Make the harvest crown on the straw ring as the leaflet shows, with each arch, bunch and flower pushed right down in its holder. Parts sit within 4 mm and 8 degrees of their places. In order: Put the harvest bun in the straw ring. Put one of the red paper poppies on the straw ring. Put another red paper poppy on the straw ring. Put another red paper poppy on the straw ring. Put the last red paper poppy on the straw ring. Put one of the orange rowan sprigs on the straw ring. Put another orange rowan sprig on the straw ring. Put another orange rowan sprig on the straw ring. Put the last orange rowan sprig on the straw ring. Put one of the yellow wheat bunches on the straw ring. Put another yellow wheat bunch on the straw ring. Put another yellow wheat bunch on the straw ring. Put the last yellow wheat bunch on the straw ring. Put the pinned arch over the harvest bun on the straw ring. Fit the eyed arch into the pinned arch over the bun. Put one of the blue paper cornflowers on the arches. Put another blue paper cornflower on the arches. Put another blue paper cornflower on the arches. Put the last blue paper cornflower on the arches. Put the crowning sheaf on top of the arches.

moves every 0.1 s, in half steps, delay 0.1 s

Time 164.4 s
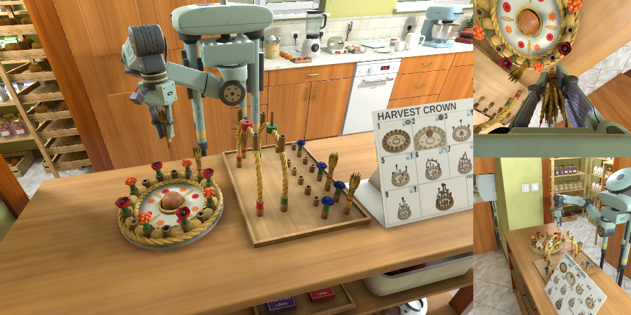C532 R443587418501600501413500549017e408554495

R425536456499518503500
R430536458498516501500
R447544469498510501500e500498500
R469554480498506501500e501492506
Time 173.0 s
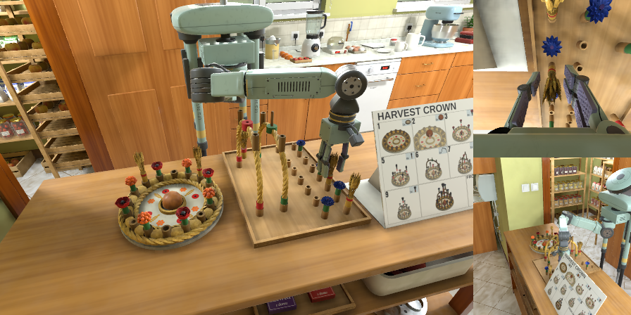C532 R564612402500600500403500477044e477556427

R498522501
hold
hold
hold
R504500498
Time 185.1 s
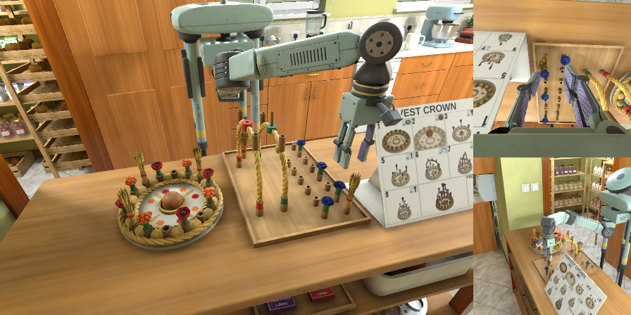C532 R566585377499600501403500475044e496548429

R510536502499502498500
R499524498
hold
hold
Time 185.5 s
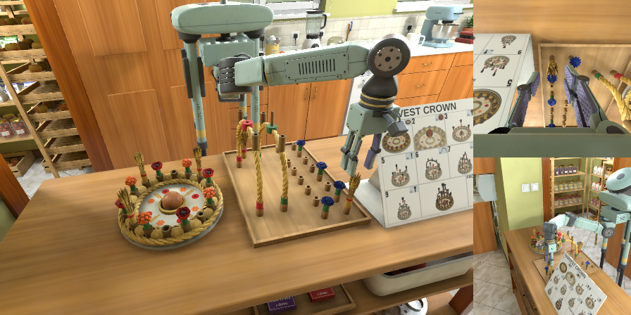C532 R570591378500600500403500478044e497551427

hold
hold
hold
R502500504 B501499500
R506500506 B502497500
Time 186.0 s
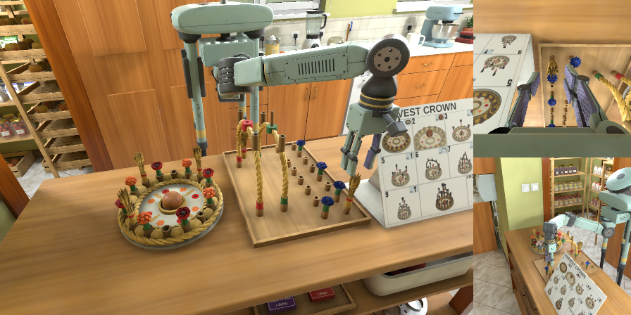C532 R570591378500600500403500477044e497551427

R507500505 B502496500
R508500507 B503495500
R511500512 B504493500
R514500513 B505492500
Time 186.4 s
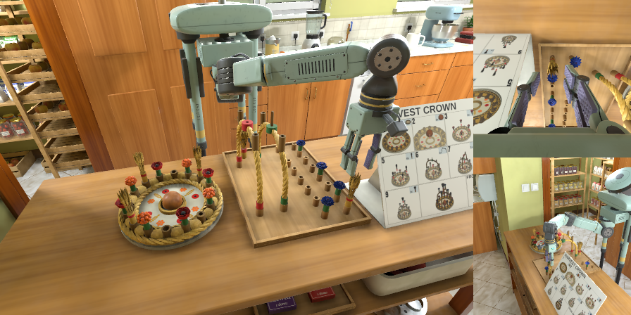C532 R570591378500600500403500478044e496551426

R515500515 B505491500
R518500517 B506490500
R518500517 B507489500
R518500517 B507488500
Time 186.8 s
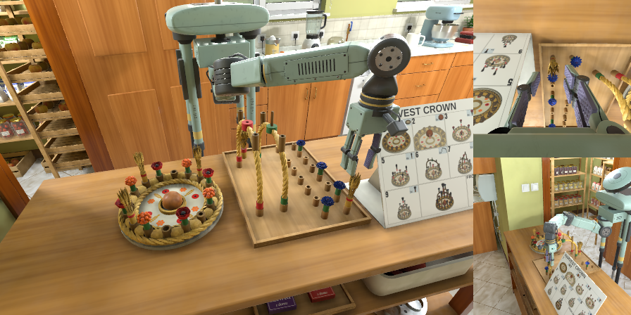C532 R570591378500600500403500477044e494550423

R519502519 B507488500
R521500523 B507487500
R523500522 B508487500
R523500522 B509486501
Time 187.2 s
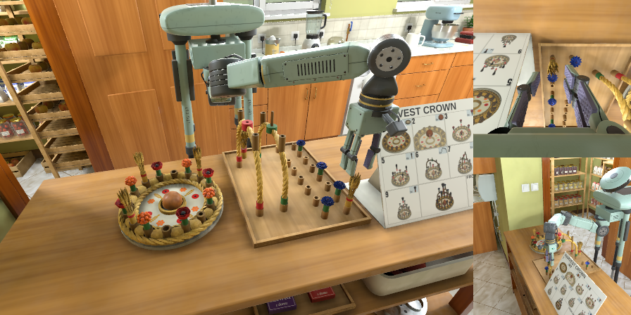C532 R570591378500600500403500477044e492550419

R521500523 B509486500
R522500525 B508486500
R523500522 B508486500
R523500522 B508486500
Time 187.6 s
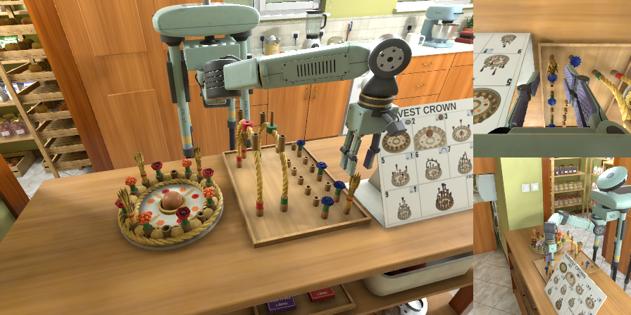C532 R570591378500600500403500477044e489549415

R520500521 B508487500
R520500521 B507488500
R522500520 B507488500
R519500519 B507489500
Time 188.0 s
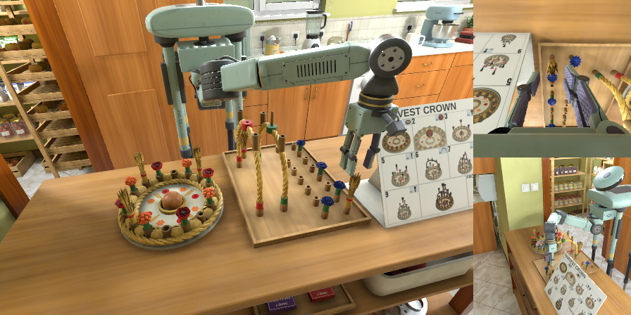C532 R570591379500600500403500477044e487549411

R516500517 B506490500
R515500515 B505491500
R515500515 B505491501
R510500511 B504493500
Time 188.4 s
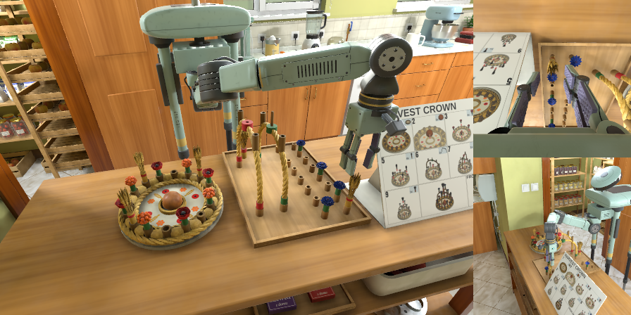C532 R570591379500600500403500477044e486549408

R509500509 B504494500
R508500507 B503496500
R507500505 B502497500
hold
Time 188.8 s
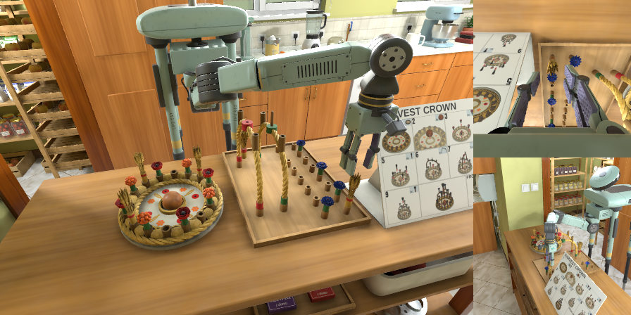C532 R570591378500600500403500477044e485549406

R501500502
hold
hold
hold
R500524496
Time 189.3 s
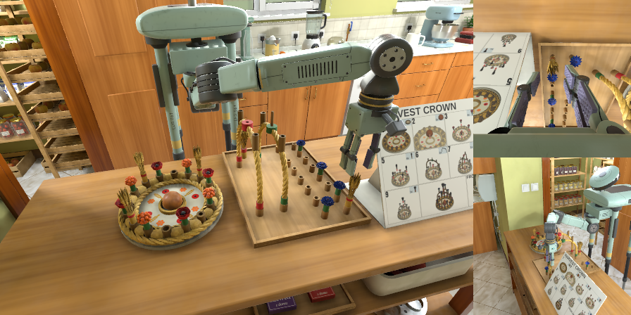C532 R570591379500600500403500477044e485549406

R502548490
R502562490
R501562497
R499566503
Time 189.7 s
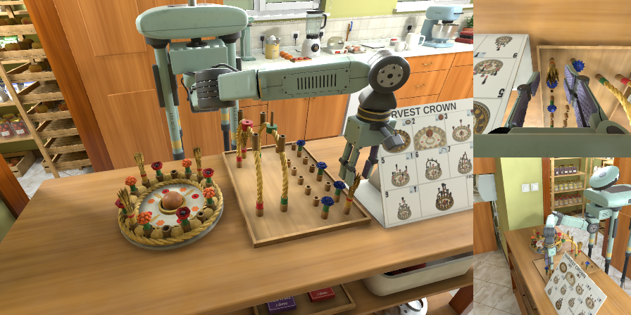C532 R570600377500600500403500477044e485552404

R501566502
R502560499
R500544500
R500524500
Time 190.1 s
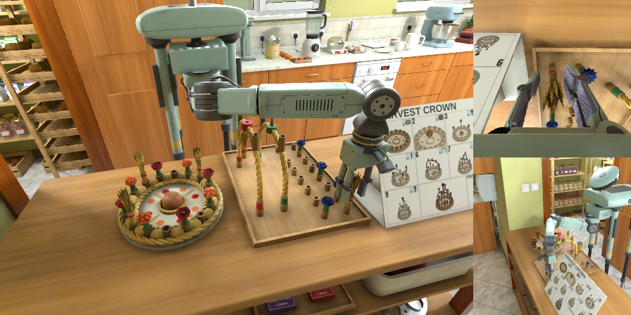C532 R570614377500600500403500477044e483559402

R500506500
hold
hold
hold
R498500501500500500467
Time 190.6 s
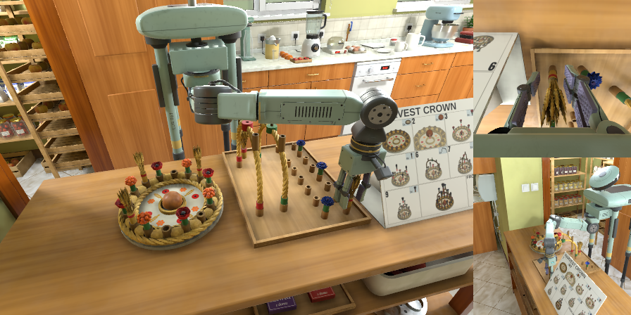C532 R570617377500600500403500477044e483560401

hold
hold
hold
hold
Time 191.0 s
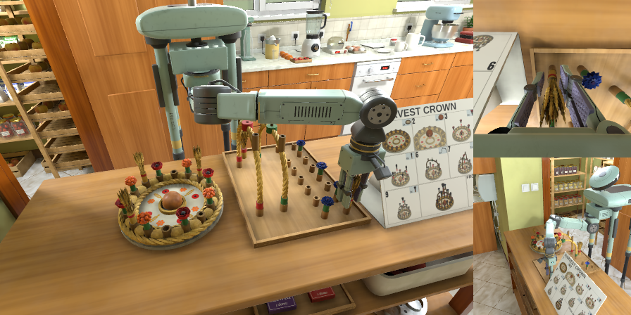C532 R570617377500600500403500477024e483560401

hold
hold
hold
hold
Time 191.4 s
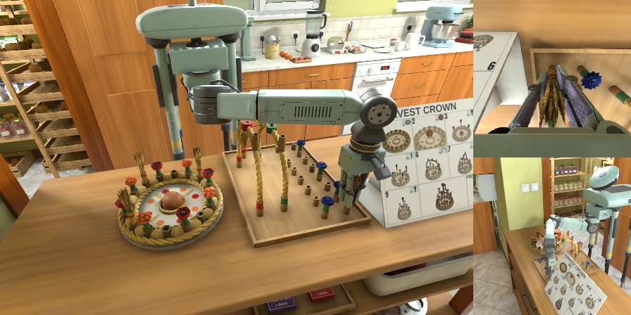C532 R570617377500600500403500477017e483560401

hold
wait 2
R500492500
R500486500
R500484500
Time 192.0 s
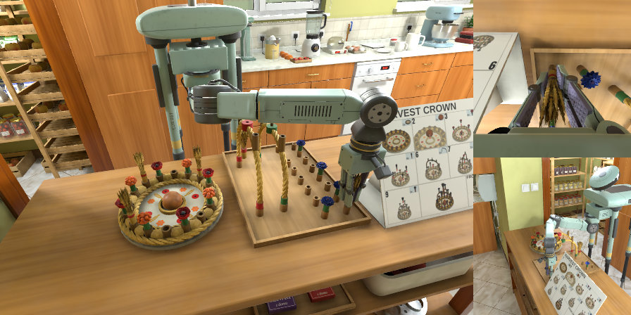C532 R570616377500600500403500477017e483560401

R500482500
R500478500500500500490
R498476501
R498474501
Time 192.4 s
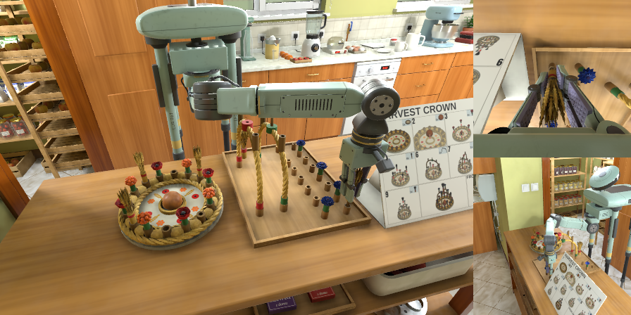C532 R570612377500600500403500477017e483558402

R497472499
R498464501
R498458501
R490454498500502500500
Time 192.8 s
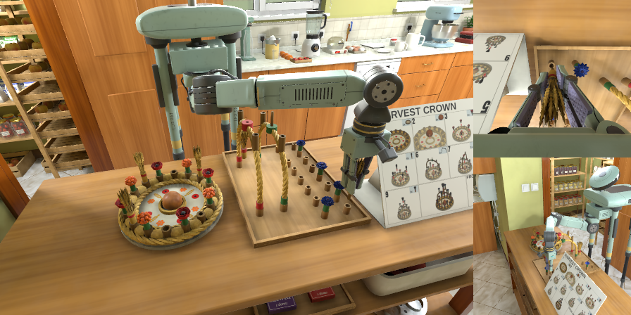C532 R569604377500600500403500477017e483555403

R475452491500506500500
R449458481500514500500
R426468476501520502500
R415476472501522502500
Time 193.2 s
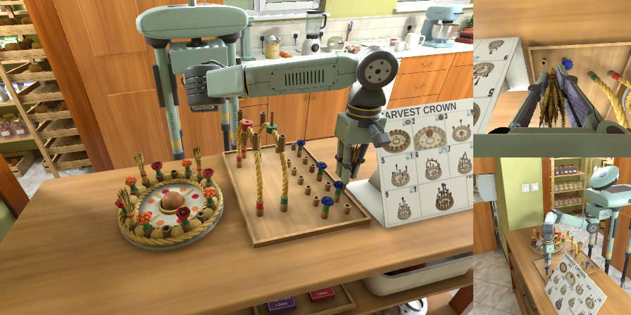C532 R561595375500600500401500485017e479550404

R413484472500524500500
R408488472500524500500
R406492473503524501500
R407496474503524501500
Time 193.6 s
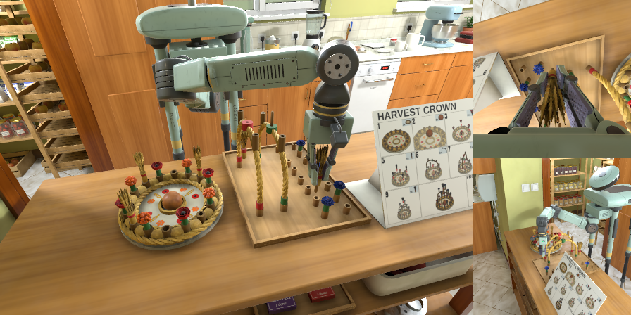C532 R541591369501600500400501503017e461546405

R406498477501524502500
R406498480501522502500
R403498479501524502500e426514514
R404500481500524500500e429528511
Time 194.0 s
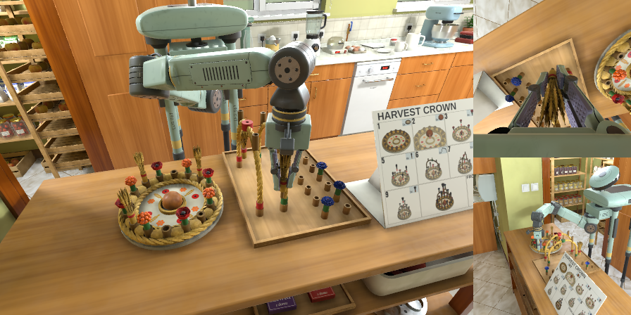C532 R520591363500600500402500521017e445545408

R404502485500524500500
R405504496501524502500
R408506506501524502500
R408510515501524502500
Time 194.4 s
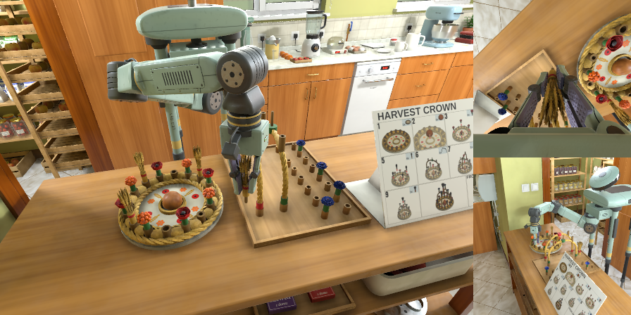C532 R499591361500600500408500539017e429548412

R408512524501524502500
R413512532500524500500
R420516533502522499500e433510549
R439532526503516501500
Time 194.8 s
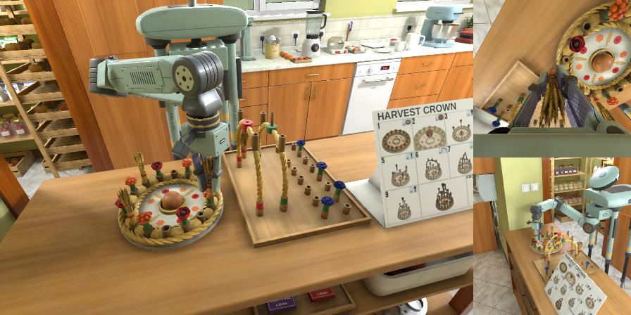C532 R479594367500600499417501556017e412548423

R463548515503510501500
R481550508
R493542504
R498524501
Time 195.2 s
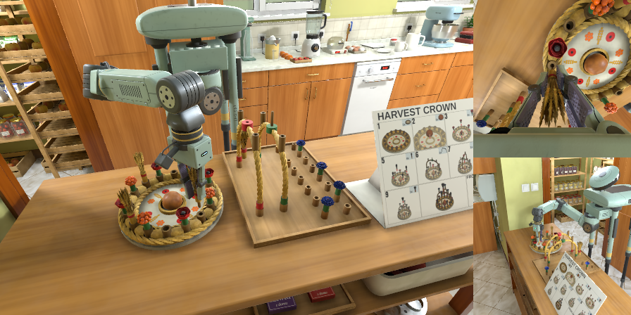C532 R472603370500600501421500561017e404552429

R500508500
hold
hold
R504508498
R504514495
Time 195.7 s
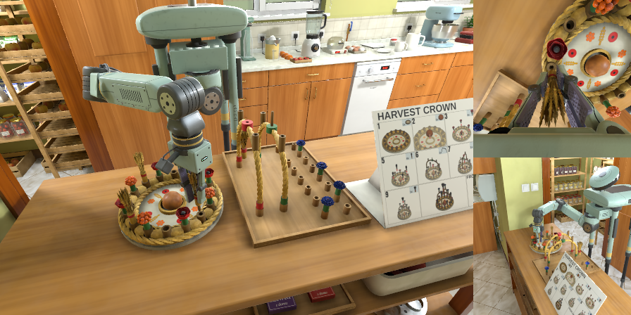C532 R471606370500600501421500561017e403553429

R503510496
hold
hold
R498506501
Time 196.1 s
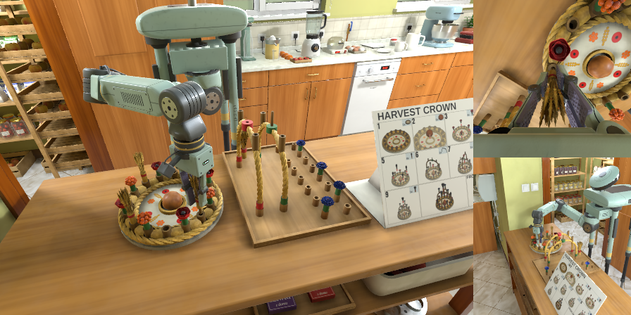C532 R472608370500600501420500561017e403554428

R498512501
R500516500
R502520499
R503520501
